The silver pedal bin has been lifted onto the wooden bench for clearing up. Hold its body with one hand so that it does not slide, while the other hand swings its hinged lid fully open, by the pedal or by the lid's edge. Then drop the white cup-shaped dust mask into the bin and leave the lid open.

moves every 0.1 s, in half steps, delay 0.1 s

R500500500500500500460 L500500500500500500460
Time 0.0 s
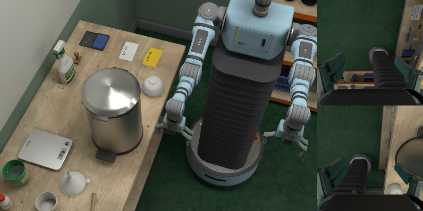C557 R510899473500600500405500531120e528860527 L611859439500600500405500531120e629821494

R502510501495500496460 L491502504501500504460
R503528503488500490460 L477504508504500509460
R501546511482502482460 L463506512504500514460
R500560521475502478460 L451508517507500519460
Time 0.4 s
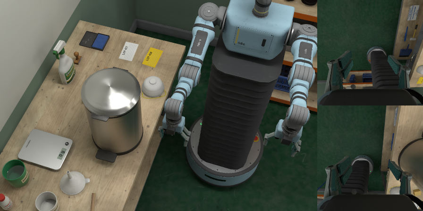C557 R511903473505600494405507531088e527865528 L608860440495600502405495531083e628821494

R499562533471502477460 L447508518508500521463
R501560548471502477460 L444508519510500522500
R503552561471502477460 L446508520510500522500
R508544573472502475473 L447506518508500523500
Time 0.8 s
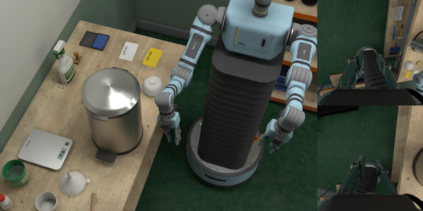C557 R511916481520594472409528529017e521886544 L596862444481598508407479530036e627824494

R513536585479500473500 L447506516508500523500
R516532596488496471500 L447508516510500522500
R515528604494492469500 L447506516510500524500e492512498
R508524607501488469500 L446504515510498524500
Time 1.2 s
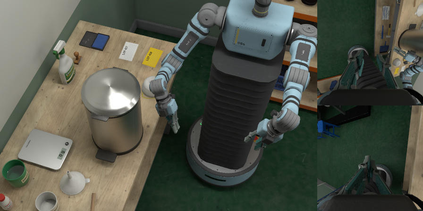C557 R514924503538583459416550523000e507899580 L583864449464592516412461528036e625827494

R496522607505488470500 L445506517510498522500
R482518605508490473500 L447506518510500522500
R463510600509494476500 L447504516510500524500
R444504592508500479500 L447504516510498524500
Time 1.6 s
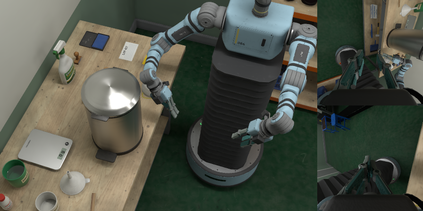C557 R512927523554576464425563520000e498892599 L572865452452585522419447525036e623830494

R426496574506506485500 L447504516510498522500
R414490558505512491500 L447506516512500522500
R405488547506516495500 L447504518512500522500e492514506
R401486538504518499500 L449502516510498522500e491528504
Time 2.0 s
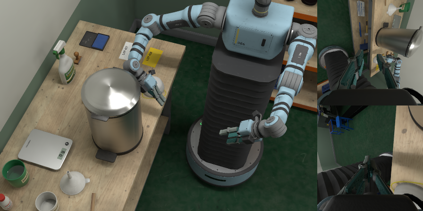C557 R495926538559572463433569527000e487874612 L561866456439574528428433519036e621833494

R401484534501520502500 L450502515510498522500
R399486531500522506500 L451508519512498522500
R399478533500522506500 L451498519510498522500
R398478537500522506500 L451500519510498522500
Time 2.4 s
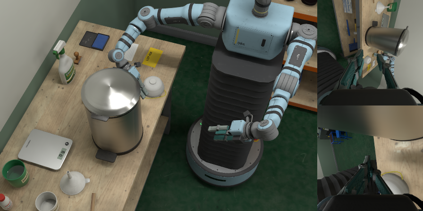C557 R470921547551572454438568538000e482862613 L548867461427559533441420512036e618839495

R400476535498524508500 L450502521510498522500
R401476532493528510500 L450500521511496520500
R402474521488530513500 L450500521513496520500
R406474508485530514500 L452502523512498522500
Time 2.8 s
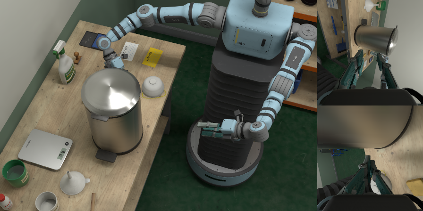C557 R452917553539572443441567545000e481859612 L538867465419547536451413505036e615843497

R412478493485530514500 L454500522512496522500
R420482483483532516500 L454500522513496520500
R424482476483532516500 L454500522511496520500
R425482470483530516500 L454498522510496522500
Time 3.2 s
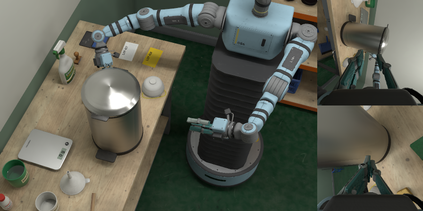C557 R434912552518567428445568549000e481861608 L528867471413530538465406495036e611849499

R428480460481530515500 L455498524512494522500
R429478450479532515500 L455498526513494520500
R431474442479532515500 L455498526511494520500
R433468437477532514500 L457498527511494520500
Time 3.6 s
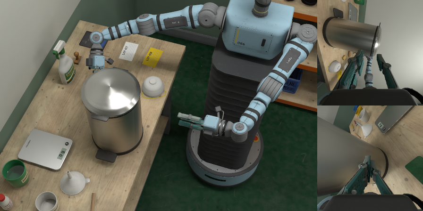C557 R419907542495556418449570551000e480863602 L518866477408514537480403486036e608855503

R443468440480528513500 L464500523511494518500
R460472453485520510500 L474498517509496513500
R477482472490512505500 L485498510504498507500
R489492488
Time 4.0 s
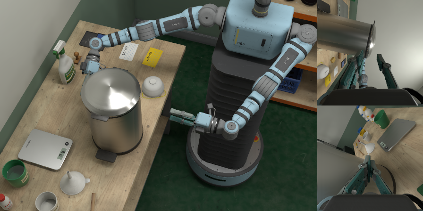C557 R409901530478544413452573549000e480864592 L510866481406500534492403479036e604858507

hold
L502500501
hold
hold
R500504500 L500504500e500514506
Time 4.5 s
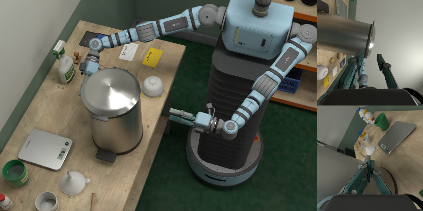C557 R409900530476544413452573549000e480864591 L510866481406500534492403479036e603857507

R502512501e501518511 L500512500e501524504
R502524501e501530511 L502522501e499530502
R500534500e501536504 L500534500e500536500
R498542499e500544500 L501544498e500542500
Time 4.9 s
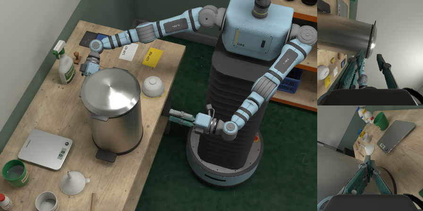C557 R409904530476544413453573550000e480867592 L510869482406500534492403479036e604861507

R498552499500500500500e500546494 L501552498e501544498
R500556500e501544490 L501556498e501540498
R500548500e501544496 L501546498e500540500
R500544500e500546500 L500546500e500544500
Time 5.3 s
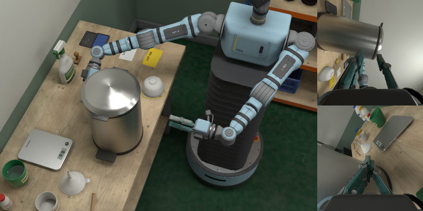C557 R409915530476544413453573550000e480877591 L510881481406500534492403479036e604871507

R500542500e501546502 L500544500e500546500
R500544500e500544500 L500542500e500544500
R500544500e499546502 L500542500e500546500
R500542500e501546502 L500544500e500546500
